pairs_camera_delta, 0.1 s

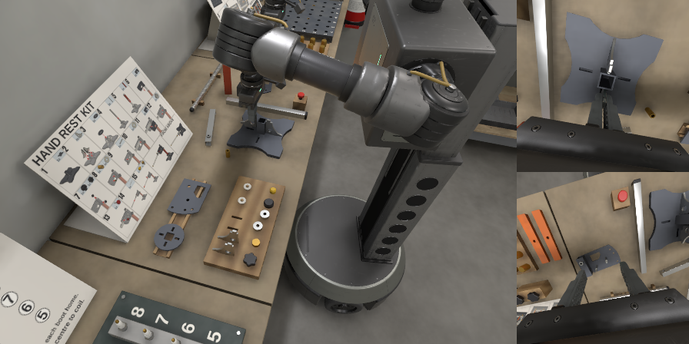R 52 -447 1132, -1 64 76, -28 73 -62, 60. L -19 -180 1063, -1 64 77, -32 72 -61, 5. Base. Camera 771, 1 -64 -77

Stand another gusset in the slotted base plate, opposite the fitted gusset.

R: position x=+0 y=+0 z=+0 | L: position x=+1 y=+1 z=+1 rotation rx=+0.0 ry=-0.1 rz=+0.0 grip=-5
